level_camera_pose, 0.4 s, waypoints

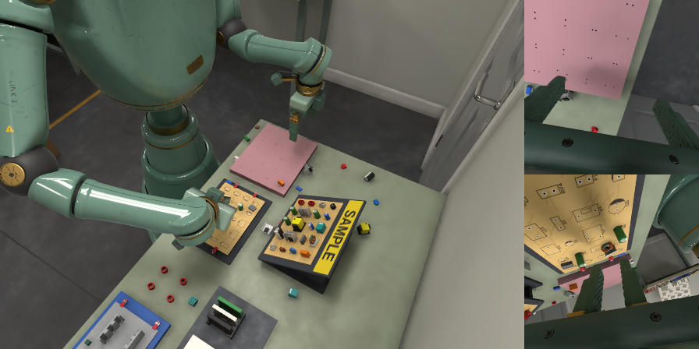R -94 713 479, 14 71 69, -90 -20 39, 22. L 125 688 726, 0 100 0, 51 0 86, 110. Base. Camera 1585, 1 79 62, 100 -1 0
R477678370514571569410480539022 L531672432500600500551500586110 B500500500

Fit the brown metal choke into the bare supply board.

R477679370514571569402499520023
